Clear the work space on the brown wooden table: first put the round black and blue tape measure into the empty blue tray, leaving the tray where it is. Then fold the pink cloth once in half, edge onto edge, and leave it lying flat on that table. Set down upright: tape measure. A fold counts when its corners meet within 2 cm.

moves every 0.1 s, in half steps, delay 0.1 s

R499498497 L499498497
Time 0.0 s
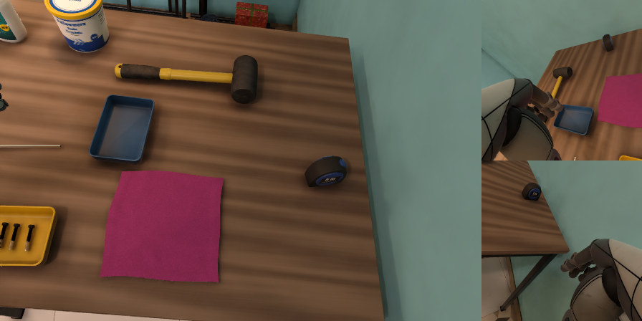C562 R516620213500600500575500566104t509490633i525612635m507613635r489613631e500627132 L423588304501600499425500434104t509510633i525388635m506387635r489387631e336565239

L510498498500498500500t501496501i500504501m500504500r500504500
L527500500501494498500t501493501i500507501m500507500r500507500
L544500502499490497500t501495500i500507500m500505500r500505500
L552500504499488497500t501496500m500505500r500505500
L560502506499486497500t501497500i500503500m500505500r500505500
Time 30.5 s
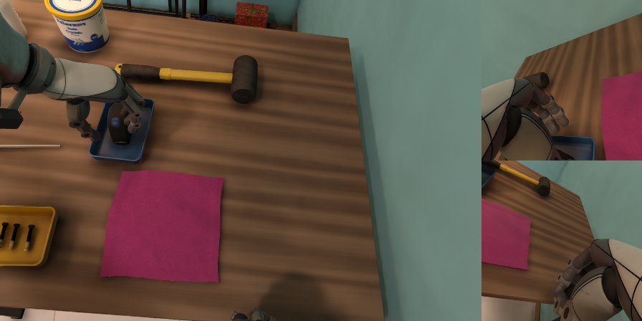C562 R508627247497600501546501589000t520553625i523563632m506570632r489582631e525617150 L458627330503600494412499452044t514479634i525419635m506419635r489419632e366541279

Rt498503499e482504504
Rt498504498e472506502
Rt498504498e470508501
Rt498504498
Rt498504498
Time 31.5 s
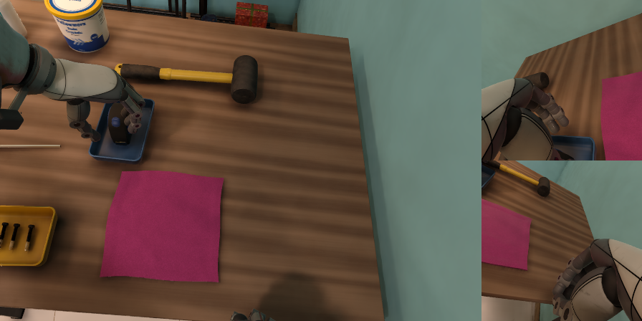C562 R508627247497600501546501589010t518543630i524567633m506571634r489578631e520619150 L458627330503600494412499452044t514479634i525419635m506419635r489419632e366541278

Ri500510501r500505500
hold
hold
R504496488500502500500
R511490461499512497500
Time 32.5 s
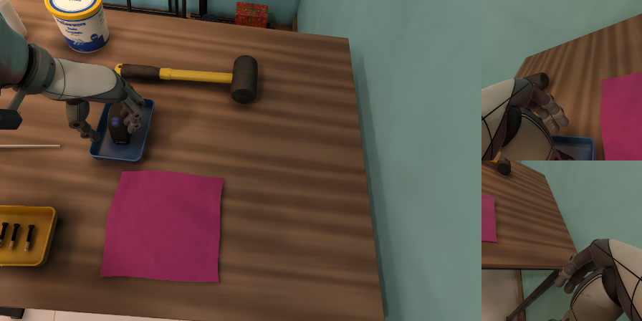C562 R515621220500600502569499572044t514521634i525581635m506581635r489581631e513625137 L458627330503600494412499452044t514479634i525419635m506419635r489419632e366540278

R507496468
hold
hold
hold
hold
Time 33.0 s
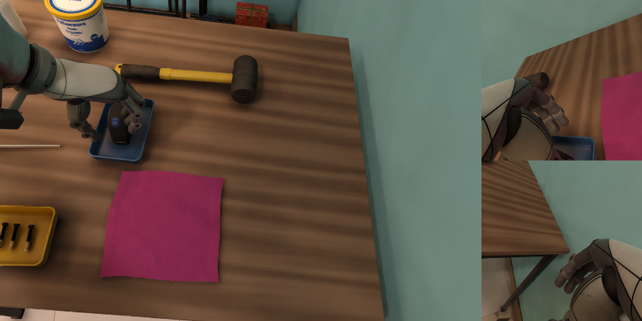C562 R517620213500600500575500566044t514521634i525581635m506581635r489581631e510627133 L458627330503600494412499452044t514479634i525419635m506419635r489419632e366541279

hold
R500498496
R498496495
hold
R500498496
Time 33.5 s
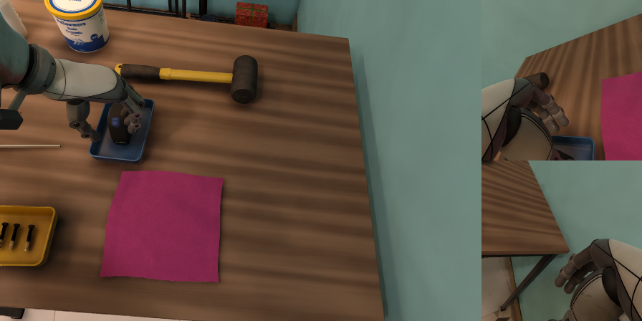C562 R516620213500600500575500566044t514521634i525581635m506581635r489581631e510627133 L458627330503600494412499452044t514479634i525419635m506419635r489419632e366541279

hold
Lt500499500r500501500
L500498491500504500500t501496500i500504500m500503500r500505500
L500502482501508498500t501495500m500504500r500506500
L501504471503512499500t501495500i500505500m500504500
L502506465503514499500t500499500i500501500m500500501
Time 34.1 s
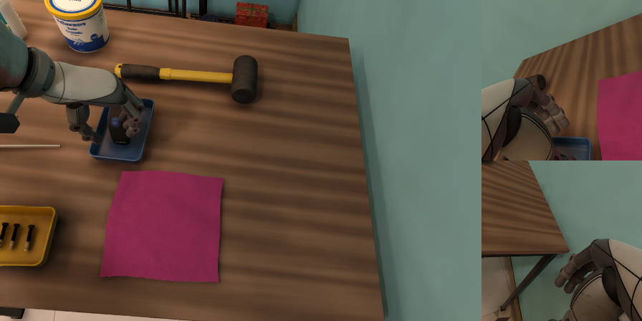C562 R516620213500600500575500566044t514521634i525581635m506581635r489581631e510627132 L458628328503600494410500456037t514475634i525423635m506422635r489424632e366540278

L504508462501516498500t501488498i500506499m500503500
L503510459501518498500t500499500i500501500m500501500
L503514454503522499500t500494499i500504499m500503499
L502518452503524499500t499505501i500498501m500501500
L502520452502524496500
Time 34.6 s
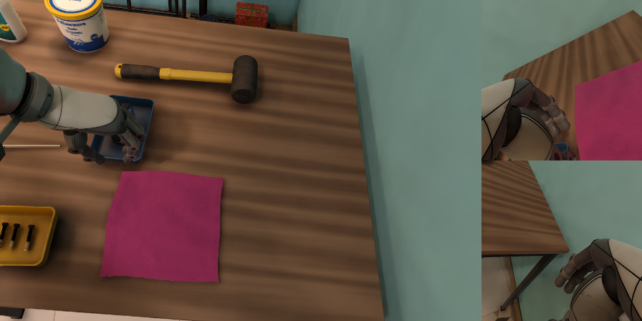C562 R516620213500600500575500566044t514521634i525581635m506581635r489581631e510627132 L459632317503600496404502474027t515469633i525427635m506425635r489425632e365540278

L504520453502524496500
L503522454501522498500
L503524454501518498500
L503524459501516498500
L504526462503514499500
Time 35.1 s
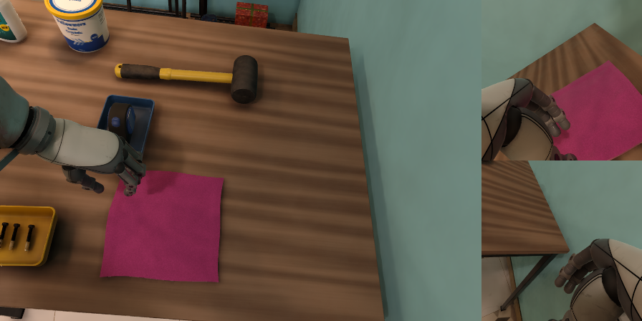C562 R516620213500600500575500566044t514521634i525581635m506581635r489581631e510627133 L459638307505600497401504490032t515473634i525425636m506425635r489425632e365541277

L504526466503514499500
L503524468501512498500
L502520474500510500500
L502518479500508500500
L500510487
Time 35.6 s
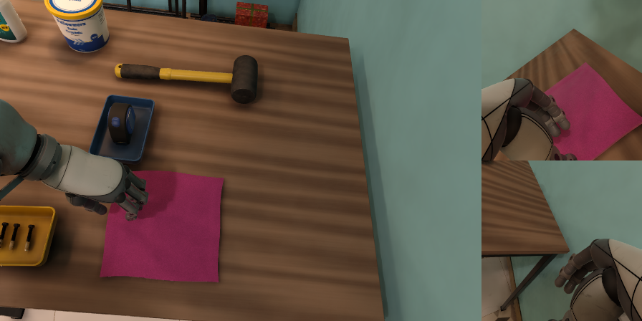C562 R516620213500600500575500566044t514521634i525581635m506581635r489581631e510627133 L460645299505600497400505502032t515473634i525425636m506425635r489425632e365546277

L499502493
hold
hold
L502500496
L502504496
L502510496
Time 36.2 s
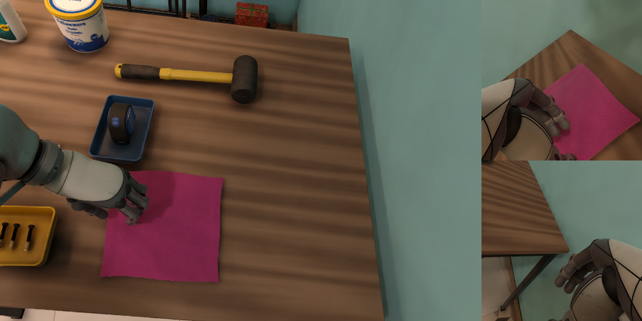C562 R516620213500600500575500566044t514521634i525581635m506581635r489581631e510627133 L460646299505600497400505503032t515473634i525425636m506425635r489425632e365547277

L500512496
L499514497
L501512498
L501508498
L500504496
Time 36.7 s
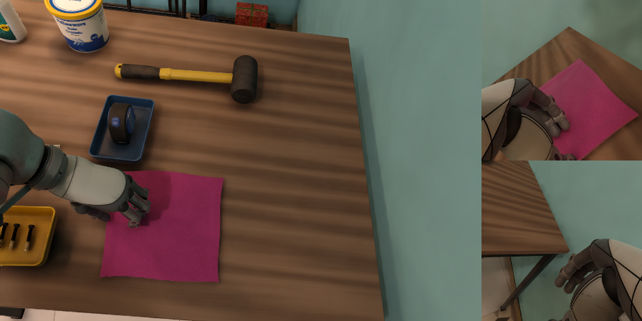C562 R516620213500600500575500566044t514521634i525581635m506581635r489581631e510627133 L460650299505600497400505503032t515473634i525425636m506425635r489425632e366550277

L500504496
L500504496
L502504496
hold
L499504497
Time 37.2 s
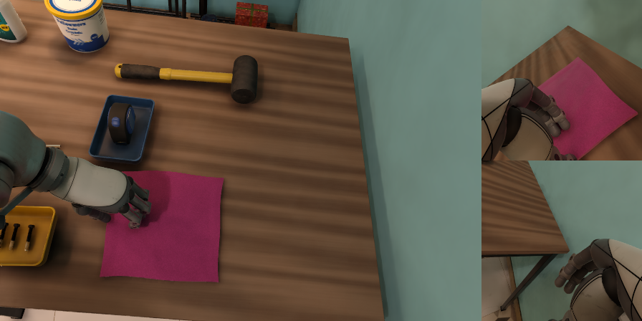C562 R516620213500600500575500566044t514521634i525581635m506581635r489581631e510627133 L460651299505600497400505503032t515473634i525425636m506426635r489425632e366551277

L499504497m500499500
hold
Li501500499
Lm500499501
Lt500501500
Li500501500
Lt500498500m500502500r500503500
L500502496501502503500t501496500i499503500m500505500r500506500
L500504496i500503500
Lt501496500i500503500m500505500r500506500
L499502497t500497500i500503500m500505500r499506500
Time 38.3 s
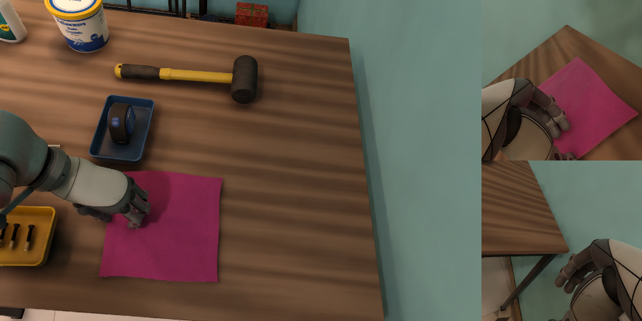C562 R516620213500600500575500566044t514521634i525581635m506581635r489581631e510627133 L461651299504600498400504504026t515471634i525427635m506429635r489430632e367552277

Lt500497500i500503500m500505500r499506500
L499504497t500497500i500503500m500505500r500506500
Lt501497500i500503500m500505500r500506500
Lt501496500i500503500m500505500r500506500
Li500503500m500505500r500506500
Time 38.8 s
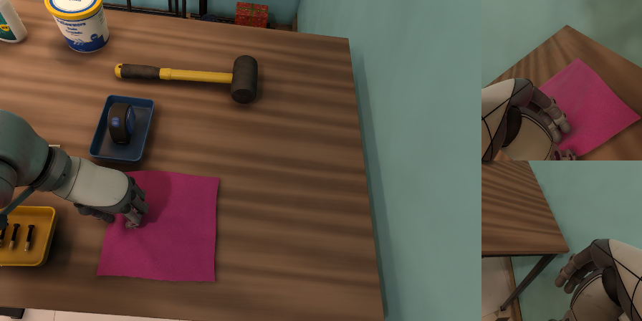C562 R516620213500600500575500566044t514521634i525581635m506581635r489581631e510627133 L461651299504600498400504504018t516467634i525432635m507435635r489439632e367552277

Lt501496500i500503500m500505500r500506500
Lt501496500i500503500m500505500r500506499
Li500503500m500505500
L497504496t501496500i500503501m499500500
Lt501495500i500503501r500501500
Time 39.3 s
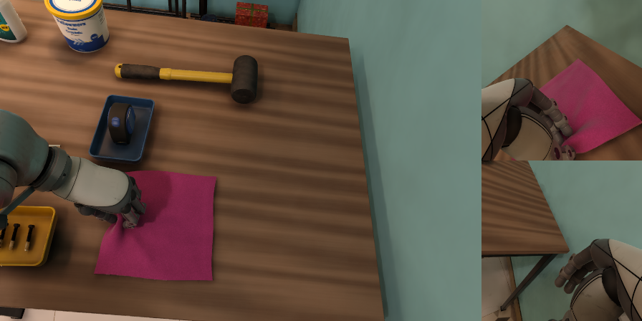C562 R516620213500600500575500566044t514521634i525581635m506581635r489581631e510627133 L461650299504600498400504504009t516464634i525437635m507441636r488448631e367552277

Lt501494500i500504500m500500499
Lt501494500i500506500
Lt500498500i500506500m501501500
Lt500499499i500506500m500501500
Li500508498m500501500
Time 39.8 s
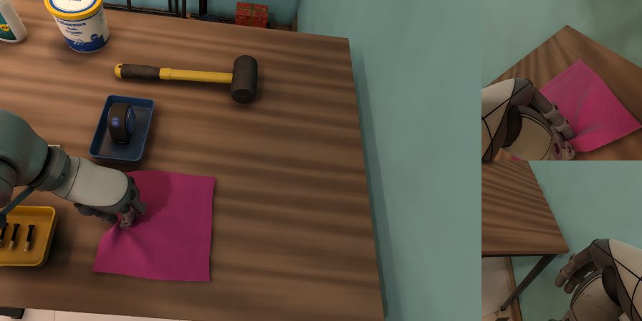C562 R516620213500600500575500566044t514521634i525581635m506581635r489581631e510627133 L461650299504600498400504504005t516461635i525441636m507439636r488448631e367551277

Lt502485495i498508496m500504498r500499500
Lt504469488i496514493m499508496
Lt506457479i494520489m499512494
Lt506458478i495523488
Lt505460479
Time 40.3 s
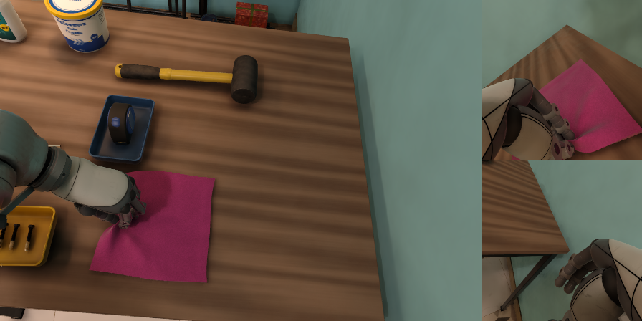C562 R516620213500600500575500566044t514521634i525581635m506581635r489581631e510627133 L461651299504600498400504504000t517457634i526443636m506441635r488447631e367551277

Lt505461479
Lt505461479
L501498498t505461479
L501498498501500503500t505461479
L502498496499498506500t505461479
L503494495500498509500t505461479
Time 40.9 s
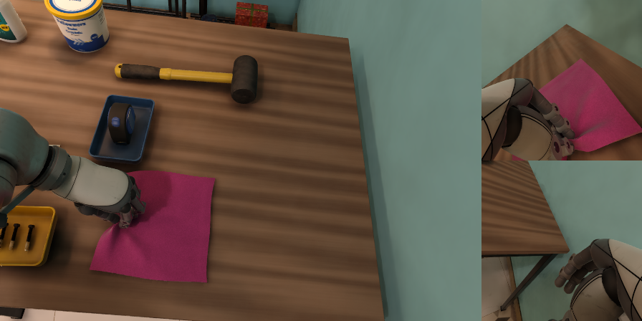C562 R516620213500600500575500566044t514521634i525581635m506581635r489581631e510627133 L461650299502600497400502503000t517457634i525442636m506441635r488447631e367551277

L503488495499500511500t505461479
L504484496501500512500t505461479
L508482497502500514500t505461479m500511495r500501500
L510480498502500519500t505461479
L512480499501500525500t505461479
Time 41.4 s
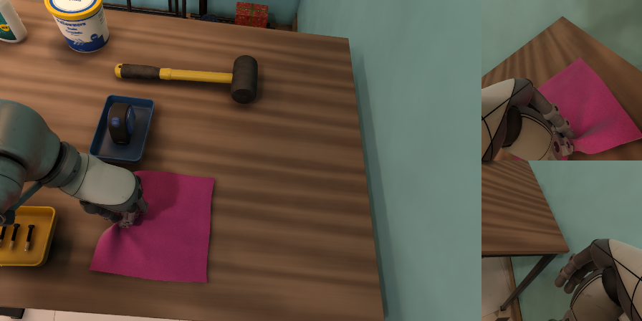C562 R516620213500600500575500566044t514521634i525581635m506581635r489581631e510627133 L462647298489599498401490503000t517457634i525442636m506441635r488448631e370551279

L513482496500500527500t505461479i494526488
L515482497502500528500t505460479
L515482497502500528500t505460479
L515482497501500525500t505461478
L513486496501502521500t505461478m499511494
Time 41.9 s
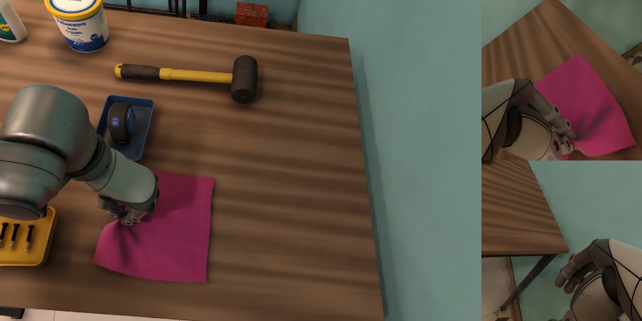C562 R516620213500600500575500566044t514521634i525581635m506581635r489581631e510627133 L464643298466594498406466503000t518456634i526442637m507441635r488448631e379553284

L513488497501502516500t505461478
L508492497500500509500t505461478
Lt505461478
Lt505461478
Lt505461478
Lt505461478
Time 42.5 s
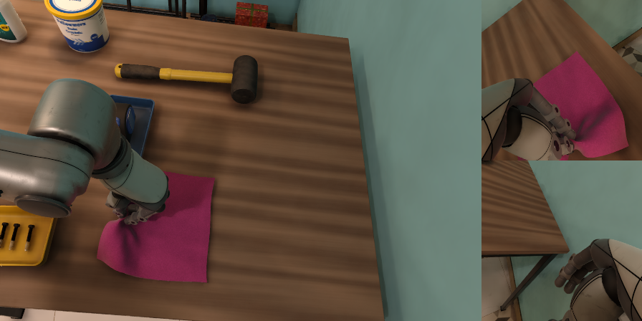C562 R516620213500600500575500566044t514521634i525581635m506581635r489581631e510627133 L466641298459591498409459503000t518456634i526442637m506441635r488448631e383554285

L501496498502500505500t505461478
L503494499502500510500t505461478
L505494498501500516500t505461478
L508492497502500519500t505461478
L509492496501502521500t505461478
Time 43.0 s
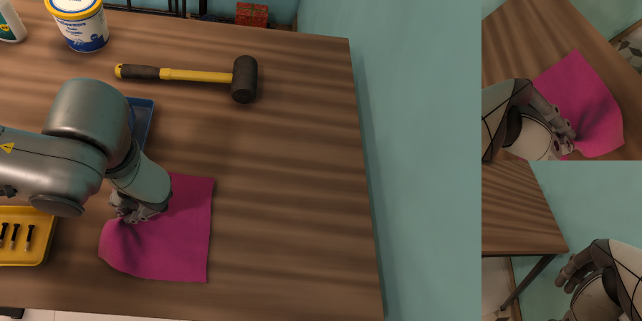C562 R516620213500600500575500566044t514521634i525581635m506581635r489581631e510627133 L466641298452588498412452503000t518456634i526442637m506441635r488448631e386555286

L511492496502502523500t505461478
L513494497502500528500t505461478
L514494498503500530500t505461478
L517492497503502530500t505461478
L517494497502502532500t505461478
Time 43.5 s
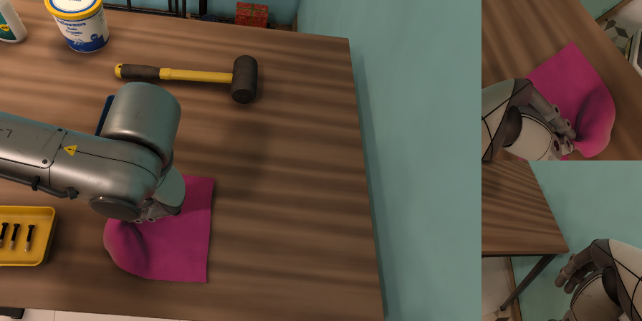C562 R516620213500600500575500566044t514521634i525581635m506581635r489581631e510627133 L468639298433574500426433503000t518456634i526443637m506442634r488448631e399558290

L518496496501500534500t505461478m500511495
L520498497502500535500t505461478
L520498497503502533500t505461478
L520500497503502530500t505461478
L521500495502502528500t505461478
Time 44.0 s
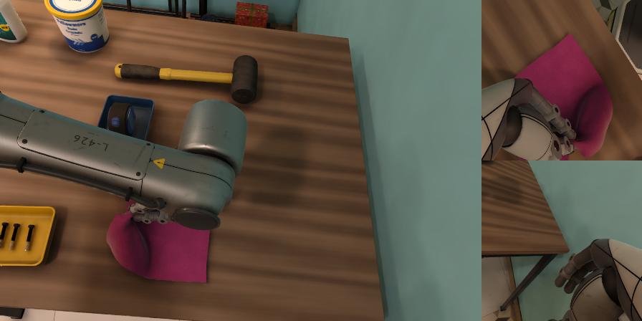C562 R517620213500600500575500566044t514521634i525581635m506581635r489581631e510627133 L472638298414551501449414503000t517456634i526443636m507442634r488448631e419563291

L522502496502502523500t505461478
L522502496503500521500t505461478e569504492
L522502496501500521500t505461478e571492493
L521500497502502519500t505461478
L520500497502502519500t505461478e563496487
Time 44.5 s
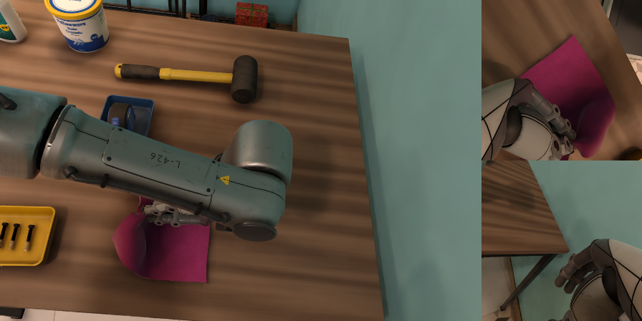C562 R517620213500600500575500566044t514521634i525581635m506581635r489581631e510627133 L478638298405530502470405502000t517456634i526443636m507442634r488448631e439564288

L518502496501500516500t505461478
L517500497502500514500t505461478e553496484
L513500496501500512500t505461478
L513498497503502508500t505461478e540494487
L508498497500502504500t505461478
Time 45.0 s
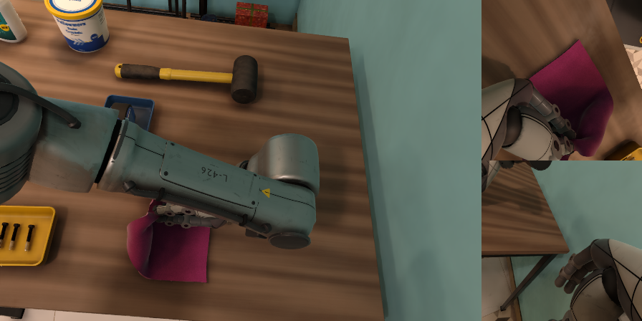C562 R516620213500600500575500566044t514521634i525581635m506581635r489581631e510627133 L482639298402519501481402502000t517456634i526443636m507442634r488448631e450564286

L504496497t505461478
Lt505461478
Lt505461478
Lt505461478
Lt505461478
